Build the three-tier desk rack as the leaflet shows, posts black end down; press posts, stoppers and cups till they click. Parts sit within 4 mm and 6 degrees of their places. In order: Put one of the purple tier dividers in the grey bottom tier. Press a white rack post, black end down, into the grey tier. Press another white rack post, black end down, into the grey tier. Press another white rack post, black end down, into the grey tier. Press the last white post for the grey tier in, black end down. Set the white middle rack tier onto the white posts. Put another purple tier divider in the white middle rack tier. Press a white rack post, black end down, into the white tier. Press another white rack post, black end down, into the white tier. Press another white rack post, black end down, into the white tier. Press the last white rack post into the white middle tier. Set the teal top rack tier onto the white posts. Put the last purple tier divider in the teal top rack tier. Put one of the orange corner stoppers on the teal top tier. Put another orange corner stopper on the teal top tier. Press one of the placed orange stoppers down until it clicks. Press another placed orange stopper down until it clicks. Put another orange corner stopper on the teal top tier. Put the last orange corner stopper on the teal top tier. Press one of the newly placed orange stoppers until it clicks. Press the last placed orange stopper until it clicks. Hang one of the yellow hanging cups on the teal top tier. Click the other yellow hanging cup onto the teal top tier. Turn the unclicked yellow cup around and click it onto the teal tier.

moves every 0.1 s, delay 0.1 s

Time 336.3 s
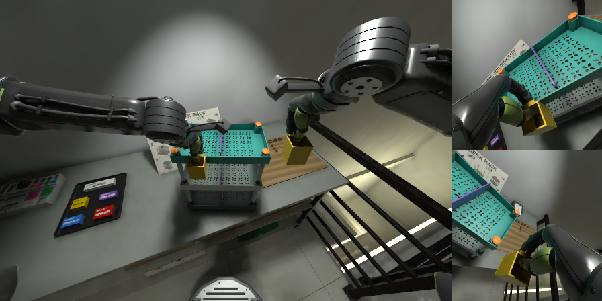C543 R546560331512599500499500600005t515536624i524555626m507556625r490543556l478542551e612536290 L478584336503600503506502400005t515465624i524446625m506445625r490457556l478458551e404522294 E500543

hold
L499501499
L499499499
L499497499
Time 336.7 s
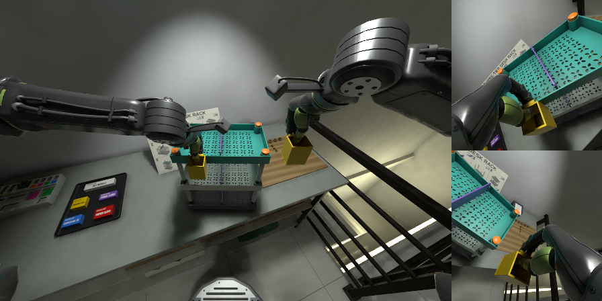C543 R546560331512599500499500600005t515536624i524555626m507556625r490543556l478542551e612536291 L478584336503600502506502400005t515465624i524446625m506445625r490457556l478458551e404522294 E500543

L500495498
L500495498
hold
hold
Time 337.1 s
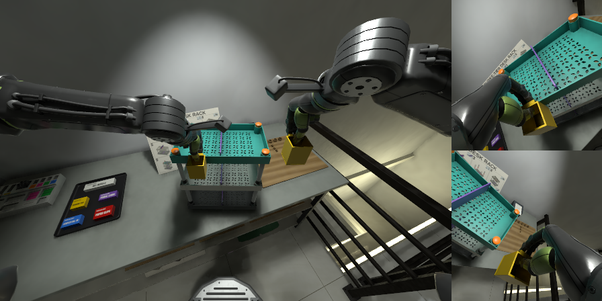C543 R546560331512599500499500600005t515536624i524555626m507556625r490543556l478542551e612536290 L478583336503600502506502400005t515465624i524446625m506445625r490457556l478458551e404522293 E500543

hold
L499500499
L498502499
L498502499
hold
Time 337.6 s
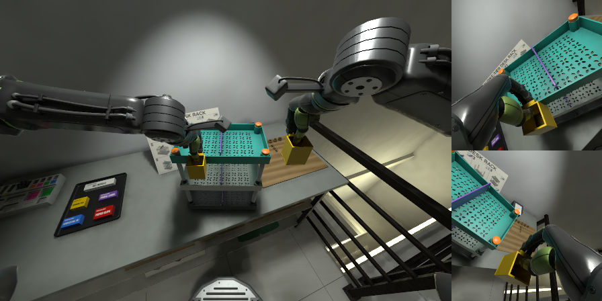C543 R546560331512599500499500600005t515536624i524555626m507556625r490543556l478542551e612536290 L478584336503600502506502400005t515465624i524446625m506445625r490457556l478458551e404522293 E500543

Lt501485495
hold
hold
Rt503517494i498490496 L501498499
L502498499
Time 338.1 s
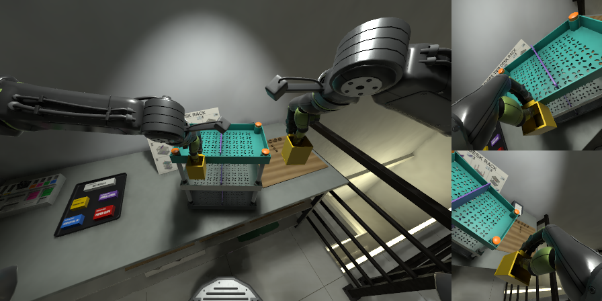C543 R546560331512599500499500600005t515536624i524555626m507556625r490543556l478542551e612536290 L478584336503600502506502400005t515465624i524446625m506445625r490457556l478458551e404522293 E500543

L501500499
L500503499
L499504499
L499505499
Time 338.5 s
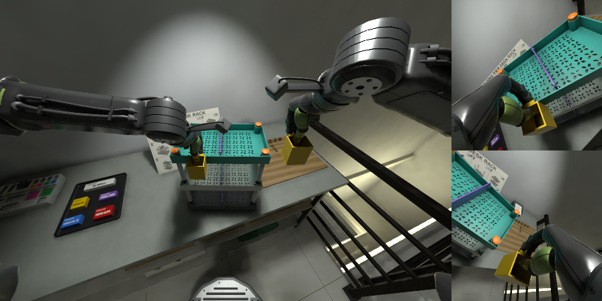C543 R546560331512599500499500600005t516536624i524555626m507556625r490543556l478542551e612536290 L478584336503600503506502400005t515465624i524446625m506445625r490457556l478458551e404523294 E500543

hold
L499504499
L499501499
L499498499e500495498
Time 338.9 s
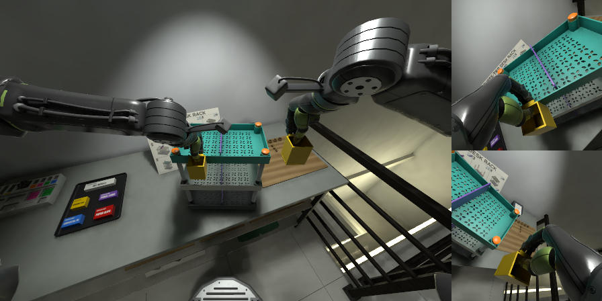C543 R546560332512599500499500600005t516536624i524555626m507556625r490543556l478542551e612536291 L478584336503600503506503400005t515465624i524446625m506445625r490457556l478458551e404523294 E500543

L499496499
L499494499
L499494499
hold
